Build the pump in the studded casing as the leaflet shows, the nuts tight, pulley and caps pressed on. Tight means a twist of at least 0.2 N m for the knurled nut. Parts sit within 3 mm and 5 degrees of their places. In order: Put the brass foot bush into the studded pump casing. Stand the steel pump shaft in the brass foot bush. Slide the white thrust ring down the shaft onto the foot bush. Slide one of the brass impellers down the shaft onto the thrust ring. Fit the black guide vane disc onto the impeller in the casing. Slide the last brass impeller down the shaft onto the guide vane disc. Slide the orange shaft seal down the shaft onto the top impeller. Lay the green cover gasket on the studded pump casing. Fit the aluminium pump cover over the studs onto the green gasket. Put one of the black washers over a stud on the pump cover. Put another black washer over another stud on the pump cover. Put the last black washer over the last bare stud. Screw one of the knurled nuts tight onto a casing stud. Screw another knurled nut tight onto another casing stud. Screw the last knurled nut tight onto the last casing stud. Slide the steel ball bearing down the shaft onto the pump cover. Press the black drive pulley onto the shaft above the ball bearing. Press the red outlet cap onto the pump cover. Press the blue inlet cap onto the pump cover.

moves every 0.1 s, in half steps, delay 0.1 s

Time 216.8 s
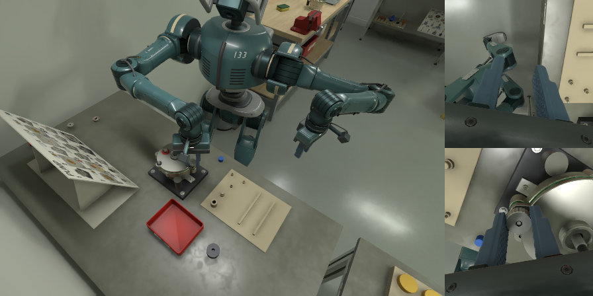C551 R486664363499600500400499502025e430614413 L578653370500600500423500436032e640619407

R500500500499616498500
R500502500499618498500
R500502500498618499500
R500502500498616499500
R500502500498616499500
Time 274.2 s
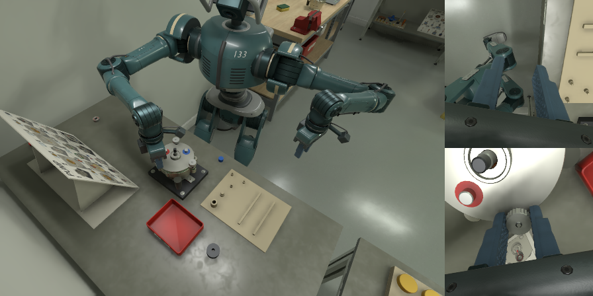C551 R457665363499600500541500409025e414620424 L578653370500600500423500436032e640619407

R500500500500524500500
R500500500500528500500
R500500500500526500500
hold
hold
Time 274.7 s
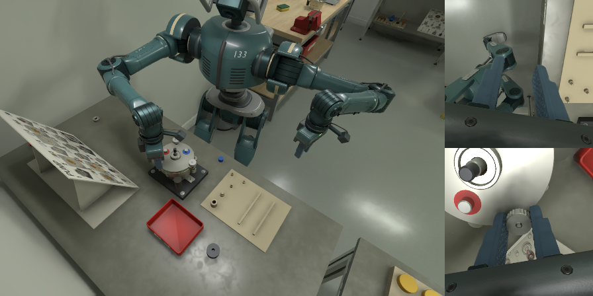C551 R457665363499600500525500403025e414620424 L578653370500600500423500436032e640619407

hold
hold
hold
R500500500500502500512
hold
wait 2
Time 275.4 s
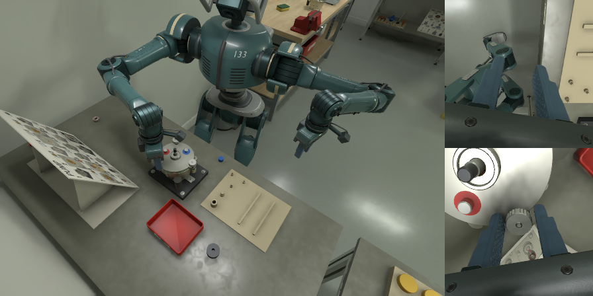C551 R457665363499600500524500403037e414620424 L578653370500600500423500436032e640619407

hold
hold
R500470500500502500505
R499444502
R488438509500504500500
R475458521500508500500
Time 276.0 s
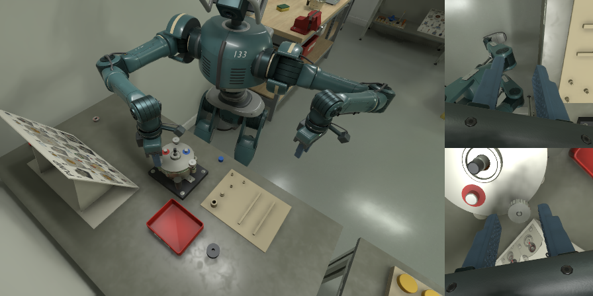C551 R457658363499600500523500403042e414617424 L578653370500600500423500436032e640619407

R449486543500514500500
R428512565500518500500
R410526580500522500500
R402530584502526499500
R403532586502530499500
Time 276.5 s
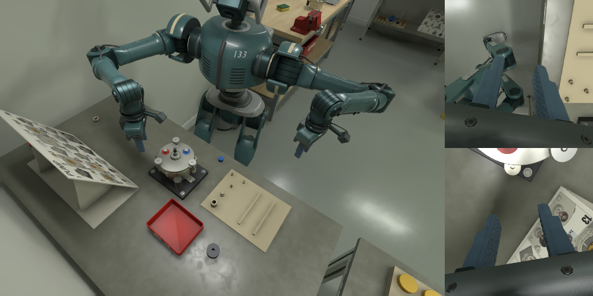C551 R437659380499600500505500400042e398618442 L578653370500600500423500436032e640619407

R401532587502532499500
R403530586500534500500
R399530587500536500500
R401530587500536500500
R403530586502536499500
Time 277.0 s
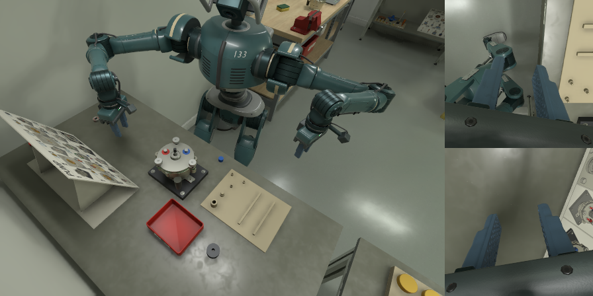C551 R414666401500600500477500403042e388621467 L578653370500600500423500436032e640619407

R403530586502536499500
R403528586500534500500
R403528586500532500500
R403530586500530500500
R403530586500530500500
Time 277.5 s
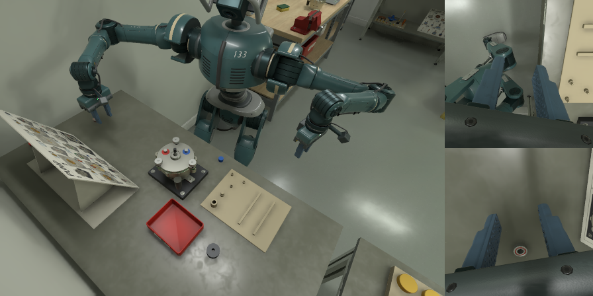C551 R385675425500600500446500416042e389618500 L578653370500600500423500436032e640619407

R406530583500526500500
R421534569501520502500
R442540553501514502500
R467548530500510500500
R487552512500506500500
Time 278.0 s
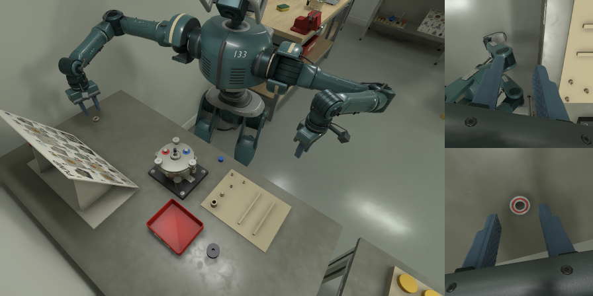C551 R367684441500600500432500427042e392616511 L578653370500600500423500436032e640619407

R498538501
hold
R500500500
hold
R500500500
R501502498
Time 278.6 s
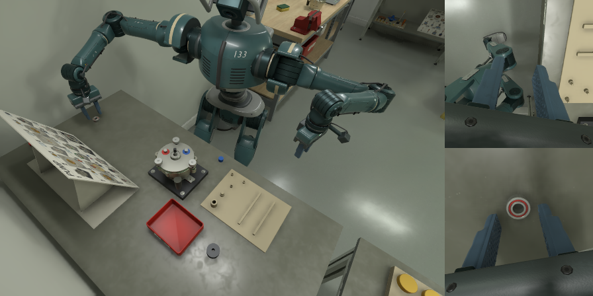C551 R367689441500600500431500427042e391616510 L578653370500600500423500436032e640619407

R504506499
R504508499
R504508499
R504510499
R502512499502500499500
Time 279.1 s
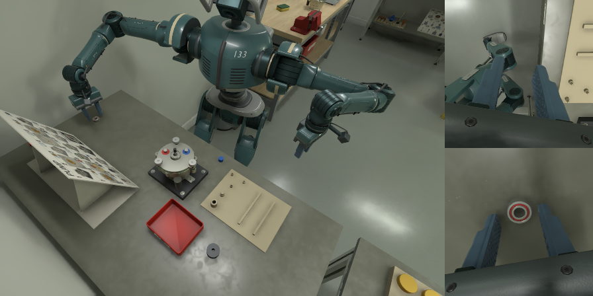C551 R368691441500600500432500427042e391617510 L578653370500600500423500436032e640619407

R500512500
R500510500
R500510500
R500510500
hold
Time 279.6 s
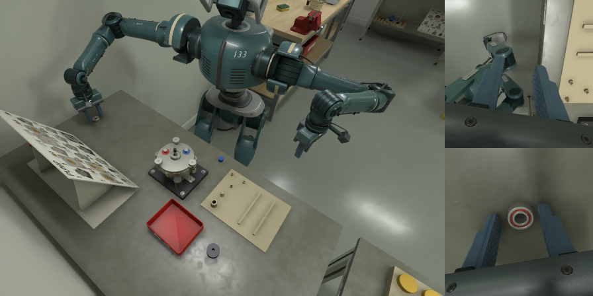C551 R368694441500600500432500427042e391617509 L578653370500600500423500436032e640619407

hold
R500500500500500500460
R500500500500500500460
R500500500500500500461
hold
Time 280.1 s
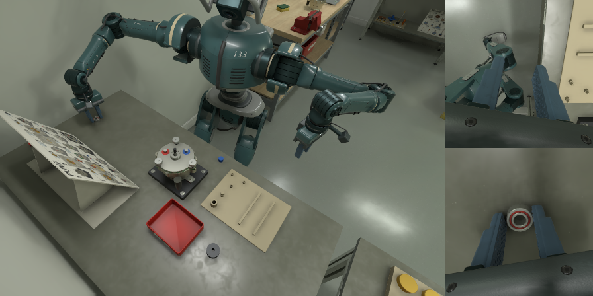C551 R368694441500600500432500427028e391617509 L578653370500600500423500436032e640619407

hold
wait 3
R503474497500498500500
R511450493500494500500
R531444477500490500500
R556452462500486500500
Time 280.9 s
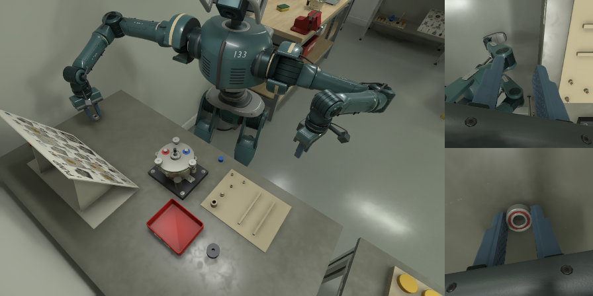C551 R369689440500600500433500426027e391617510 L578653370500600500423500436032e640619407

R583458445500478500500
R598458434500474500500
R606458430500470500500e483510443
R605458428499466498500e483506430
R606458430499464498500
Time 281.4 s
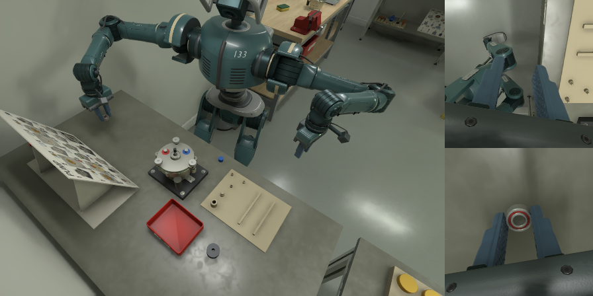C551 R393676425499600500452500412027e388619498 L578654370500600500423500436032e640619407

R608460430500462500500
R606460430500462500500
R606458430499462498500
R606458430499460498500
R604460433500460500500e520492383
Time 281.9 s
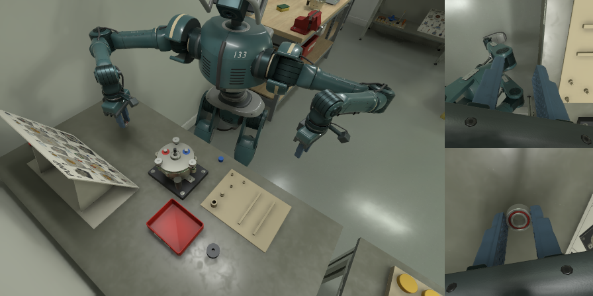C551 R418667409500600500481500402027e387620476 L578653370500600500423500436032e640619407

R606460430500462500500e529484383
R608458430500464500500
R608458430499464498500e550472385
R606458430499466498500e559458395
R604460433500468500500e569456401
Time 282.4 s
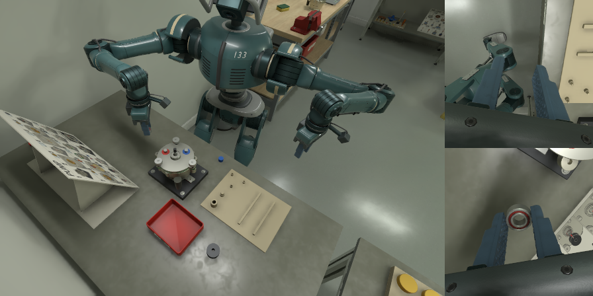C551 R446656391500600500516500401027e397616445 L578653370500600500423500436032e640619407

R602460433498472501500e577454409
R590470441498478499500e572452429
R571482454498484499500
R544508472499488498500
R523528486500492500500
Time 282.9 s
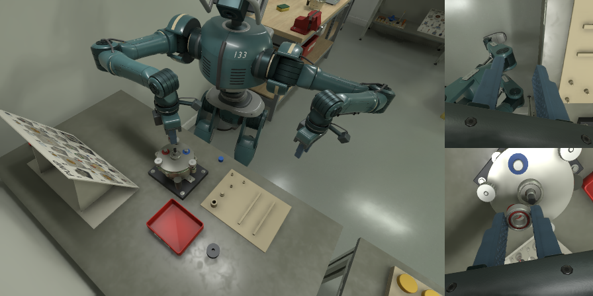C551 R470647375500600500538500407027e415605424 L578654370500600500423500436032e640619407

R507526494
hold
hold
hold
R498502499
R493504498
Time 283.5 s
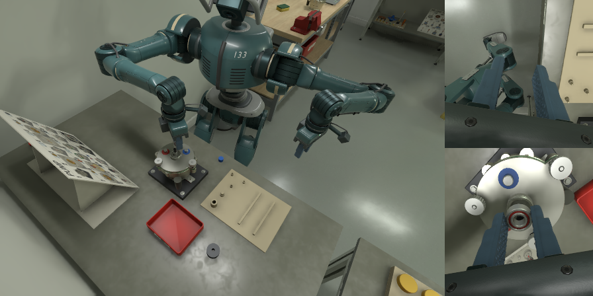C551 R473651373500600500541500409027e417607422 L578653370500600500423500436032e640619407

R491506498
R491506498
R491506498
R491504496
R493506498
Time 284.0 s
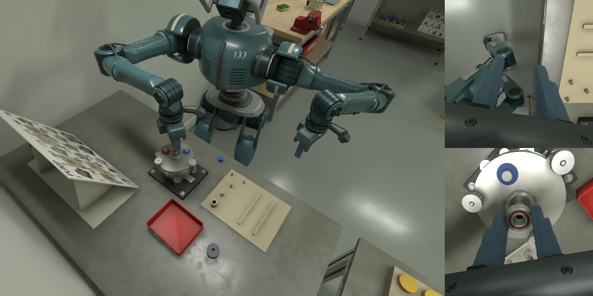C551 R471653373500600500541500409027e416608423 L578653370500600500423500436032e640619407

R496508499
R498510501
R500510500
R500512500
R500510500
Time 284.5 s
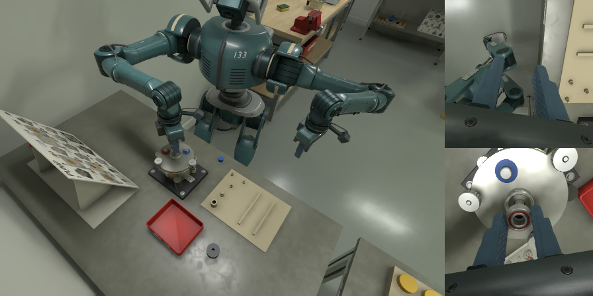C551 R470655372500600500541500409027e416609423 L578653370500600500423500436032e640619407

R498510501
R498510501
R500510500
R500508500
R500510500
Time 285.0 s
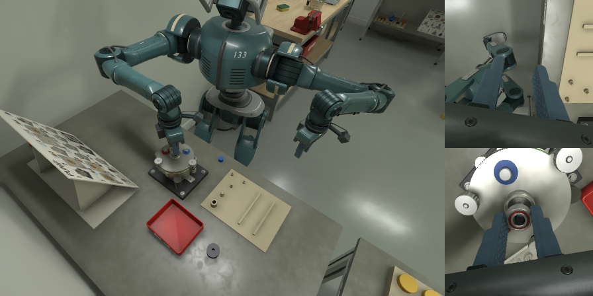C551 R470658372500600500541500409027e415610423 L578653370500600500423500436032e640619407

R500510500
R500512500
R500512500
R500512500
R500510500
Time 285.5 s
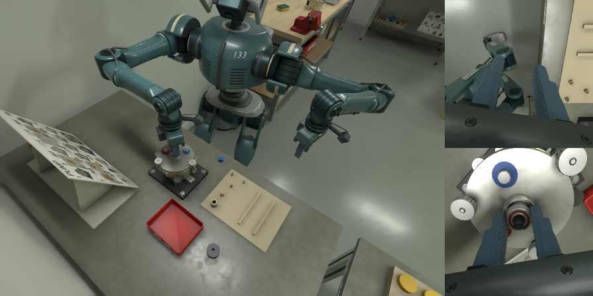C551 R470661372500600500541500409027e415611423 L578653370500600500423500436032e640619407

R500508500
hold
R500502500500500500511
hold
hold
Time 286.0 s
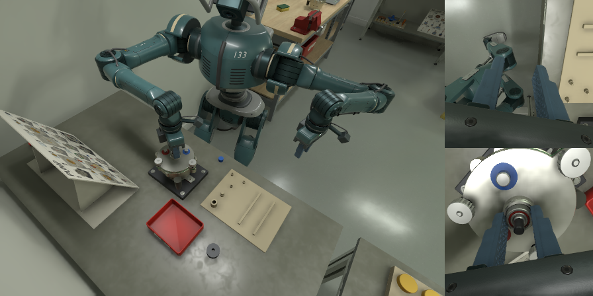C551 R470662372500600500541500409033e415612423 L578653370500600500423500436032e640619407

hold
hold
hold
R500474500 L497478497500500500524
R498446501 L491460490500498500500
R495432503 L472472474500496500500
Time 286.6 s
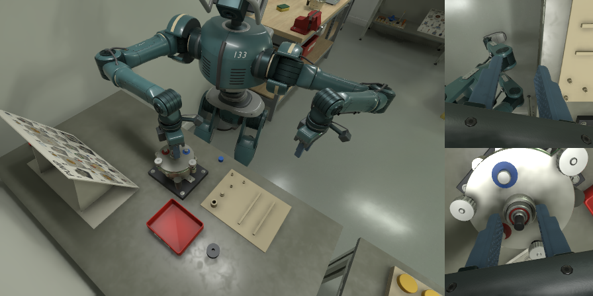C551 R470659372500600500541500409038e415612423 L578651370500600500423500436041e640619406

R486438510500502500500 L453500455500494500500
R464460522500506500500 L431522434500492500500
R442486538499506498500 L414534419500488500500
R419504553500508500500 L406542411500486500500
R405512563500510500500 L403544410500486500500e416462411
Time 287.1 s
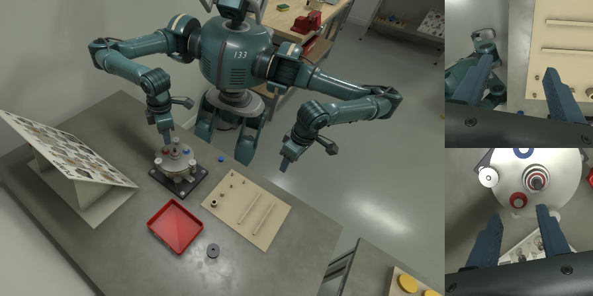C551 R458649380500600500537500407038e406606432 L559655352501600501429501429056e626607384

R400514568502512499500 L406542411498484501500e410468420
R397514571502512499500 L405542407496482501500
R397514571500514500500 L405544407499482502500
R400512568500514500500 L405544409499484502500
R400512568502512499500 L405542409498484501500
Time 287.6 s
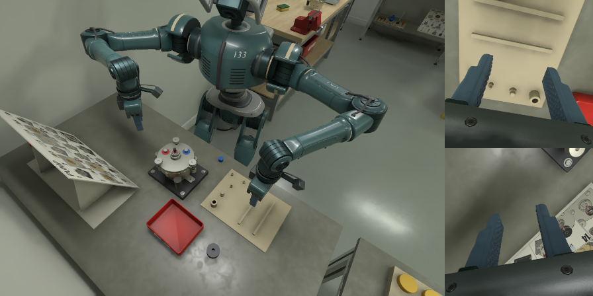C551 R434652396500600499527499404038e392610454 L537665330500600501439501420056e606603367

R400514568502512499500 L407542409498486501500
R402514566501510502500 L408542413498486501500
R407512562501508502500 L413542416498488501500
R425510551500506500500 L425542427496490501500
R441508541500506500500 L438546438496492501500
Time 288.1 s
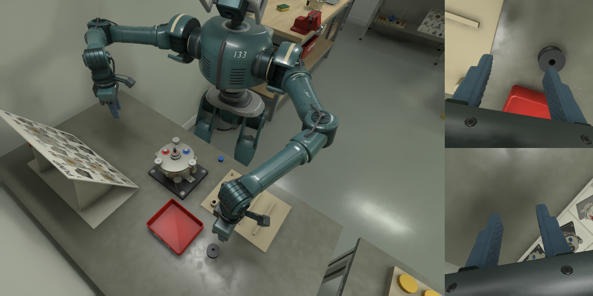C551 R409655413500600499518499402038e387613481 L513676308501600501450501414056e573609357

R465504524 L460554459498494501500
R486500510 L482560480
L498544492
L501518498
hold
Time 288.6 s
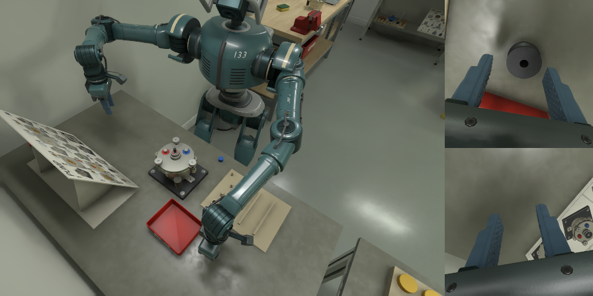C551 R403656417500600499516499401038e387614490 L506688301500600500453501412056e554619358

hold
hold
L501504498
L499508496
L497510495501500502500
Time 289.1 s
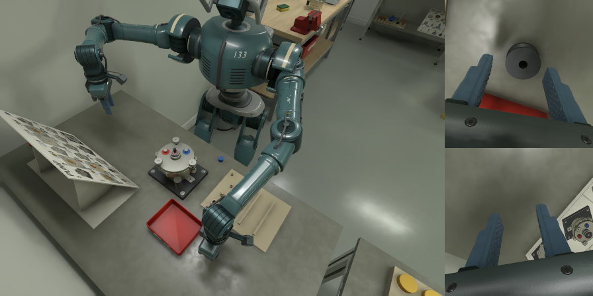C551 R403656417500600499516499401038e387614490 L506689301500600500453500412056e553620358

L497510495
L499510496
L499510498
L498510499
L500510500
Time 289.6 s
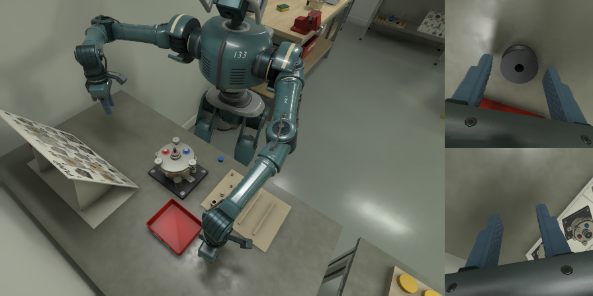C551 R403656417500600499516499401038e387614490 L506691300500600500453500412056e551622359

L500512500
L502512499
L500510500
L500510500
L500510500
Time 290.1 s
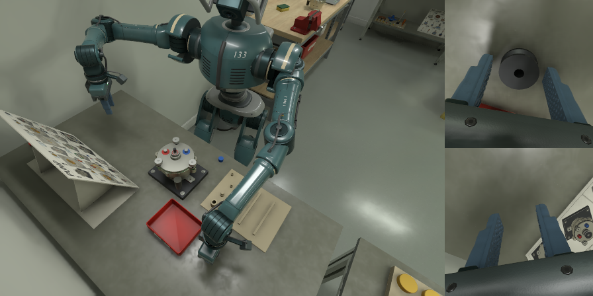C551 R403656417500600499516499401038e387614490 L506694300500600500452500412056e550624359

L500510500
L500506500
hold
L500500500500500500460
L500500500500500500460
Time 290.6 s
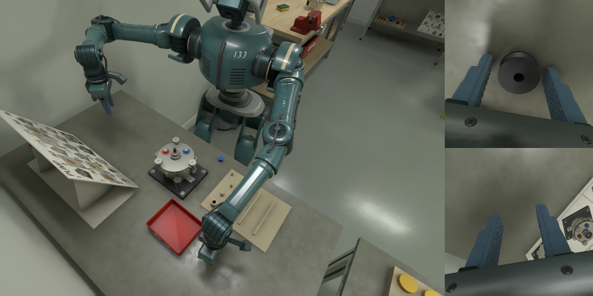C551 R403656417500600499516499401038e387614490 L506695300500600500453500412053e549624359

L500500500500500500460
L500500500500500500460
L500502500500500500490
L500502500500500500490
L500502500500500500490
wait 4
L498470501500504500500
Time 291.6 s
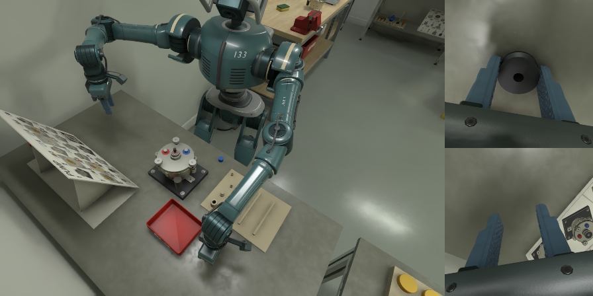C551 R403656417500600499516499401038e387614490 L506695300500600500453500412040e549624360

L497442505500508500500
R500500500 L493426512498512501500
L487430528500518500500
L471434555500526500500e536448495
L458436582500534500500e532444496
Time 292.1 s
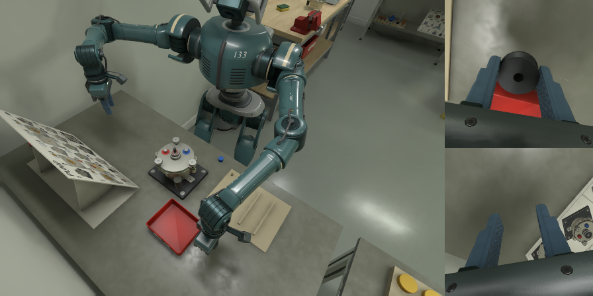C551 R403656417500600499516499401038e387614490 L503681304500600500443499418040e555616358

L450438598502542499500
L445440606502546499500
L444442606500550500500
L442442609500552500500
L442442609502552499500
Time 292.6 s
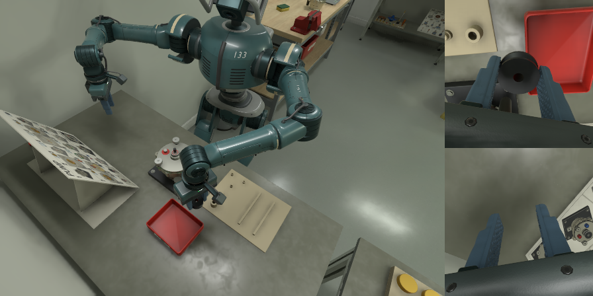C551 R403656417500600499516499401038e387614490 L490665330500600499415499447040e560604358

L442444607502550499500
L442444607502546499500
L443444604500542500500
L452456590500532500500
L461472572500524500500
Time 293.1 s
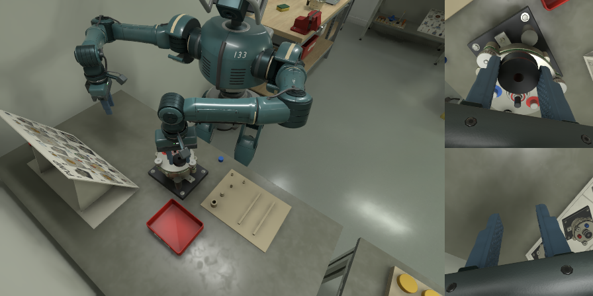C551 R403656417500600499516499401038e387614490 L474650358500600499401500486040e551596361

L477502545502516499500
L488526524502510501500
L496526507
hold
hold
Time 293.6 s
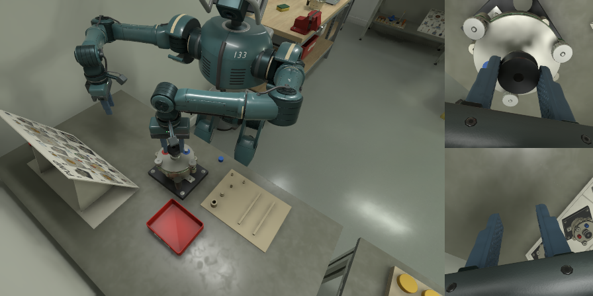C551 R403656417500600499516499401038e387614490 L470652367500600500400500496040e546596362

hold
L501500502
L500502506
L498504509
L498504509
L498504509
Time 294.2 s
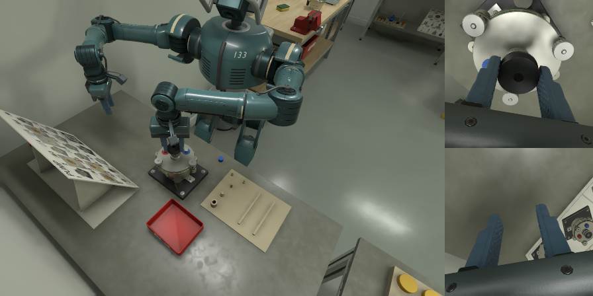C551 R403656417500600499516499401038e387614490 L470653368500600500400500496040e545596362

L499502511
L499502511
L499502511e497492503
L498504509
L498504509
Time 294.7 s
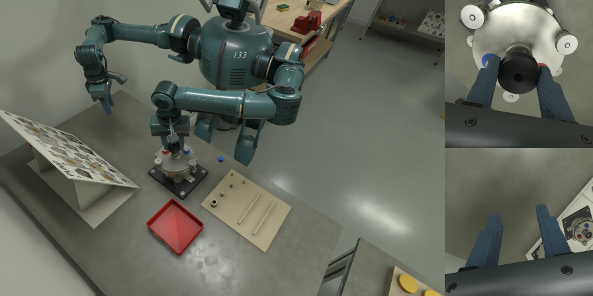C551 R403656417500600499516499401038e387614490 L469654371499600500400499496040e545595363

L500506508
L501508504
L500510500
L500512500
L500512500
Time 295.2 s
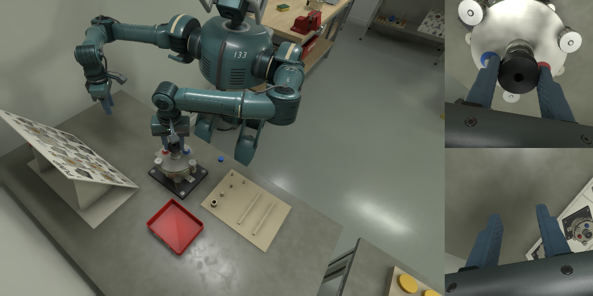C551 R403656417500600499516499401038e387614490 L469656372500600500400500496040e544596363

L500512500
L500510500
L500512500
L500512500
L500512500
